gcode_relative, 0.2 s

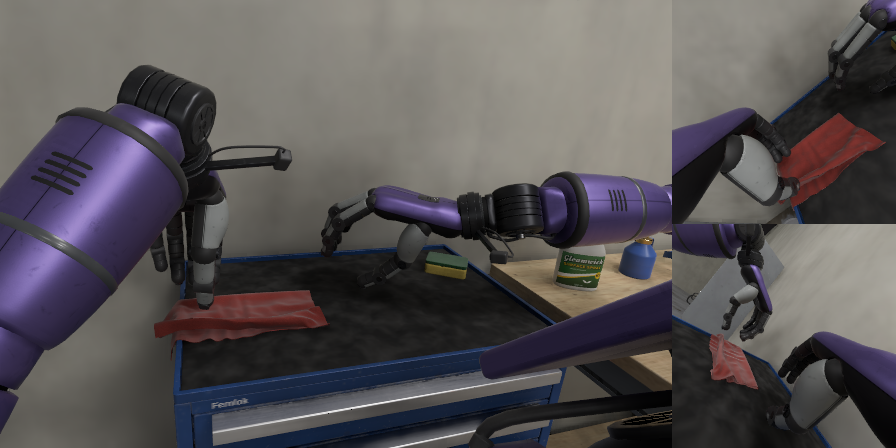R 794 259 71, 33 52 -79, 42 67 61, 70, tips 26 33 218, 37 130 219, 7 130 219, -22 131 213, -48 135 191. L 721 541 84, 1 0 -100, -100 5 0, 50, tips 26 -44 218, 37 -120 219, 7 -120 219, -22 -121 213, -49 -125 191. Camera 12 541 431, 90 -29 -32, -29 -96 5

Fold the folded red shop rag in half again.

T1 G91 G1 X0.0 Y0.0 Z0.0 A0.0 B0.0 C0.0 S70.3
T2 G91 G1 X-0.5 Y-32.3 Z-8.9 A0.0 B-0.6 C1.6 S50.1
